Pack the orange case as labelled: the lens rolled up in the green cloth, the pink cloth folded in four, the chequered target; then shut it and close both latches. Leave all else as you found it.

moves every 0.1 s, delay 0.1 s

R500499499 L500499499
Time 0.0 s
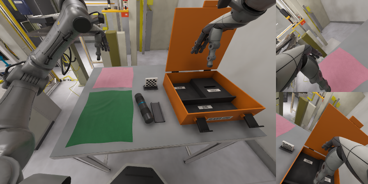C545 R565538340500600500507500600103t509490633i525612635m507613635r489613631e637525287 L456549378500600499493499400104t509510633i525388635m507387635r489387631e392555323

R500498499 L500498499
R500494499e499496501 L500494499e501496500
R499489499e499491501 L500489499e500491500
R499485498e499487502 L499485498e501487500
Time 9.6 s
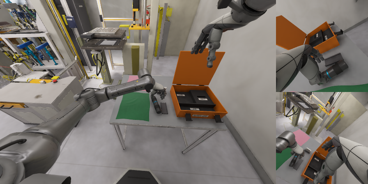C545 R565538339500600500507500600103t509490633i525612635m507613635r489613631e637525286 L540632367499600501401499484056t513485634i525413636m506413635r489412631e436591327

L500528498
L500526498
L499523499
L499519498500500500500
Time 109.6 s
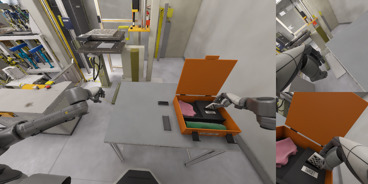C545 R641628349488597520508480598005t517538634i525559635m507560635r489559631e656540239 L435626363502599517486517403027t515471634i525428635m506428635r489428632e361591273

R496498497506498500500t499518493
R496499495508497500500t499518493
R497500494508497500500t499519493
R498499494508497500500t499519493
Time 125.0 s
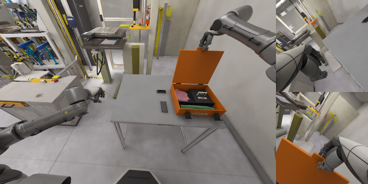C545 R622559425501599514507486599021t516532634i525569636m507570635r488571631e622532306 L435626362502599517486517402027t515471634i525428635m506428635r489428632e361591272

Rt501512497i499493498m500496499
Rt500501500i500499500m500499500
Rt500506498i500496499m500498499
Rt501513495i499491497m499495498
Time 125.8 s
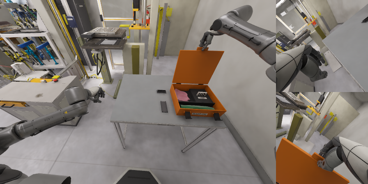C545 R621559425501599514507486599013t516536634i524565635m507567635r488567631e622532306 L435626362502599517486517402027t515471634i525428635m506428635r489428632e361591272

R497498473505500500500r500501500
R498498459507500500500
R498499449508500500500
R498502447508499500500e537501447
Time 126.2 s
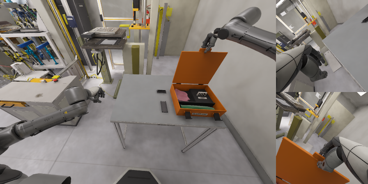C545 R620558412502597522507477597016t516535634i524567635m506567635r488568631e634533293 L435626362502599517486517402027t515471634i525428635m506428635r489428632e361591272

R498506449508499500500e530499449
R497509451508500501500
R496511452508500501500
R496515452508499500500
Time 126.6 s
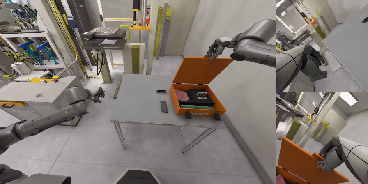C545 R619561391503593536507464593016t516534634i524567635m506567635r488567631e648533270 L435626363502599517486517402027t515471634i525428635m506428635r489428632e361591273

R496519451508499500500
R496522453509499500500
R496524457508500500500
R496528460508500500500
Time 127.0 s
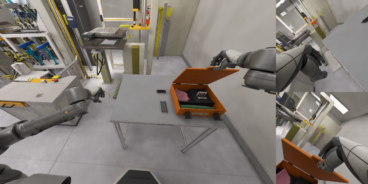C545 R617569372505587548506451587017t516533634i524567635m506567635r488567631e654533248 L435626363502599517486517402027t515471634i525428635m506428635r489428632e361591273

R496531462508499500500t500501500
R498535464508499500500
R500538466508499500500t500502500
R498540468508499500500
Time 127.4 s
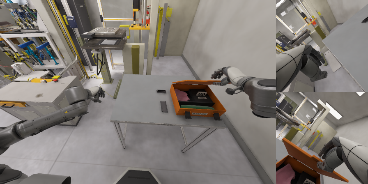C545 R616583356506580559506440580018t516533634i524567635m506567635r488567631e655531235 L435626363502599517486517402027t515471634i525428635m506428635r489428632e361591273

R497542471508499500500t500503500
R497542475508499500500e504523501
R497541478508499500500e504530502
R497536483507500500500e504532502
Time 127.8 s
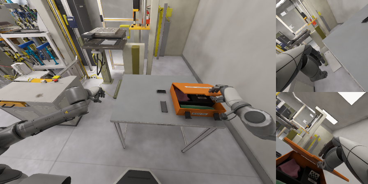C545 R615601345506572570505430571017t516534635i524567635m506567635r488567631e656537232 L435626363502599517486517402027t515471634i525428635m506428635r489428632e361591273

R498532487505500500500
R498528490505500500500t500503500
R498526490505500500500
R498522492504500500500
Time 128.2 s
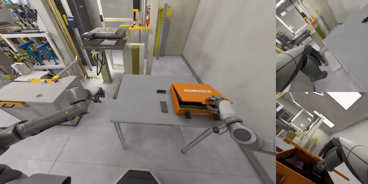C545 R614615340506565576505424565016t516534635i524567635m506567635r488567631e657550232 L435626363502599517486517402027t515471634i525428635m506428635r489428632e361591273

R499519494503500500500
R499517495503500499500t500502499
R499517495503500499500
R500517497502500500500
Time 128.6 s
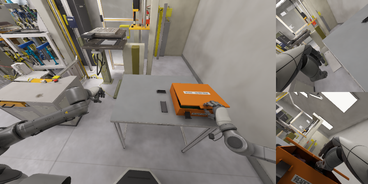C545 R614623338506561579504420560016t516535635i524567635m506567635r488567631e657560232 L435626363502599517486517402027t515471634i525428635m506428635r489428632e362591273

R500517498502500500500t500502499
R500516499502500500500e498515504
R501514500502500500500t500500499i500501500m500502500r500501500
R501507500t499496499i500504500m500505500r500505500
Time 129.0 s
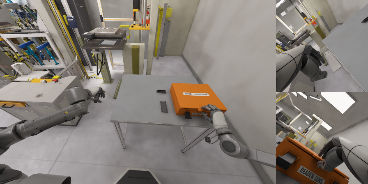C545 R614631338506558581504418558016t516535634i524567635m506567635r488567631e656568232 L435626363502599517486517402027t515471634i525428635m506428635r489428632e361591273

Rt499491499i500508500m500508500r500508500
Rt498489500i500511500m500510500r500510500
Rt498490501i500509500m500509500r500509500
hold
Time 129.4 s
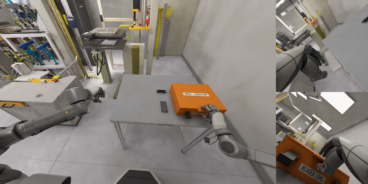C545 R614632338506557582504418557035t515526633i524577635m506577635r488577631e656569233 L435626363502599517486517402027t515471634i525428635m506428635r489428632e362591273

hold
hold
hold
R499499495t499496500i500504500m500504500r500504500
R498498491t500499500i500501500m500501500r500501500
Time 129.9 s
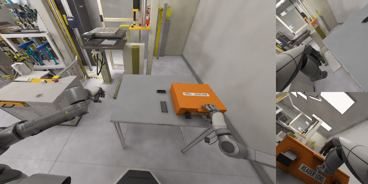C545 R614632338506557582504418557043t514521634i524581635m506581635r488581631e656569233 L435626363502599517486517402027t515471634i525428635m506428635r489428632e362591273

R499498483t499497500i500503500m500503500r500503500
R503499476t499494499i500506500m500505500r500505500
R516501477t499491499i500509500m500509500r500509500
R530501483499500500500t498490500i500510500m500510500r500510500
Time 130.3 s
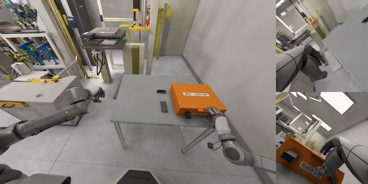C545 R615632330506558582504418557055t513515634i525587635m506586635r488587631e656566230 L435626363502599517486517402027t515471634i525428635m506428635r489428632e362591273

R542501490497500500500t498490500i500510500m500511500r500511500
R546502496497500500500t498489500i500511500m500511500r500511500
R539501499497500500500t498489500i500511500m500511500r500511500
R527499500t498489500i500510500m500510500r500510500
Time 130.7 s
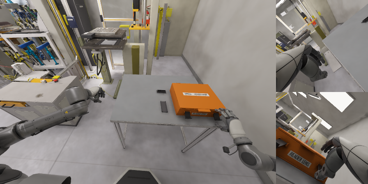C545 R633633326505560580504420560083t511502634i525601636m506601635r488601631e657556227 L435626363502599517486517402027t515471634i525428635m506428635r489428632e361591273

R513498500t499490499m500510500r500509500
Ri500505500r500507500
Ri500504499
hold
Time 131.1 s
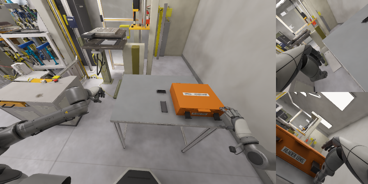C545 R639633326505561579504421561103t509490633i525611635m507612635r488613632e657553227 L435626363502599517486517402027t515471634i525428635m506428635r489428632e361591273

Ri500501500
hold
hold
hold
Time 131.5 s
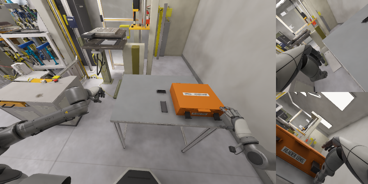C545 R638633326506561579504421561103t509490633i525613635m507612635r488614632e657553227 L435626363502599517486517402027t515471634i525428635m506428635r489428632e361591273

R499499500
hold
R499499499
hold
R499502504
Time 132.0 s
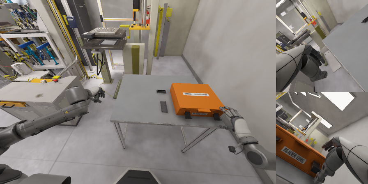C545 R638633326506561579504421561103t509490633i525612635m507612635r488614632e657553227 L435626363502599517486517402027t515471634i525428635m506428635r489428632e361591273

R500508514
R501509522e499518512
R501506524
R501498519
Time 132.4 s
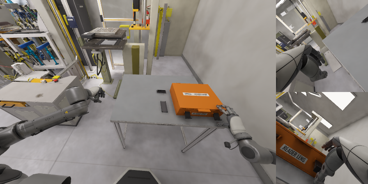C545 R639636334505561579504421561103t509490633i525612635m507612635r488614632e657558229 L435626363502599517486517402027t515471634i525428635m506428635r489428632e361591273

R500489511
R499482504
R499477499t501506502
R499476499t501510504
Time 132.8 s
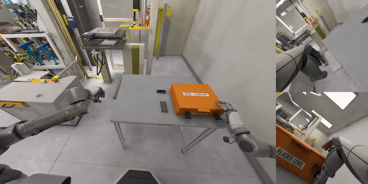C545 R639632338506562578505421562103t508482630i525612635m507612635r488614632e657558231 L435626363502599517486517403027t515471634i525428635m506428635r489428632e361591273

R499478503t501511504
R499480507t501508503
R499482508
R499486508
